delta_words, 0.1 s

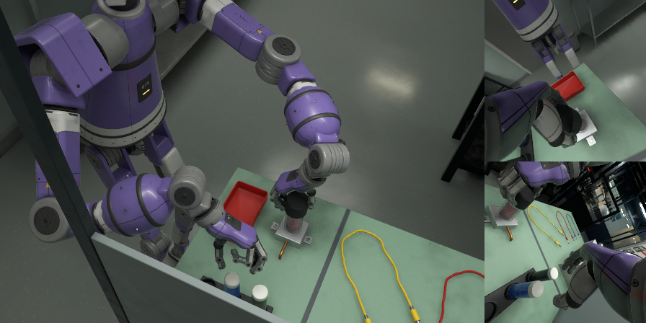R 3 930 476, -3 92 -40, 100 0 -7, 52, tips 15 13 124, 24 81 125, 6 81 125, -10 40 66. L 154 988 681, 23 97 -11, 88 -25 -40, 53, tips 15 -15 124, 21 -82 125, 4 -83 125, -12 -79 122. Base. Camera 1137, 1 77 64, 100 -1 0

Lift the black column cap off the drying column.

R right 0 open 1t500500500i500500500m501500500r500500501 L left 1 away 2 ccw 11 close 15t503468492i499522497m500513498r500503500 B500500500
